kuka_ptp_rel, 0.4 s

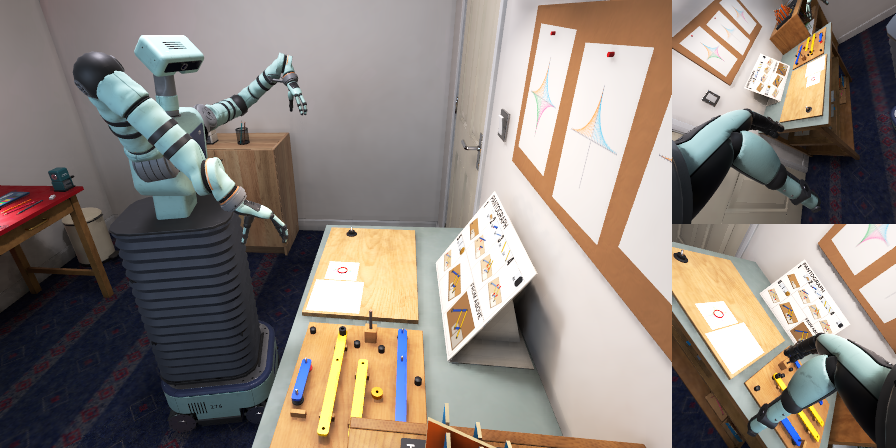R joints 11 146 -47 131 37 4 89, 328 -444 262, 0 -1 -100, 100 0 0, 81, tips 13 -10 103, 18 89 104, 3 89 105. L joints 41 83 1 98 151 -115 9, 415 376 402, 1 0 -100, -50 87 -1, 81, tips 13 10 103, 18 -89 104, 3 -90 105. Torso joints 275. Base. Camera 458 -1292 734, 5 88 -46, 100 -8 -5

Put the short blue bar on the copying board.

R: PTP_REL {A1 1.27, A2 0.99, A3 -0.18, A4 1.69, A5 0.55, A6 -1.13, A7 0.39}
L: PTP_REL {A1 -2.23, A2 0.37, A3 1.96, A4 -0.47, A5 0.61, A6 -0.15, A7 -1.20}
SET_base({forward 52.1, left -87.3, turn_left -0.10})
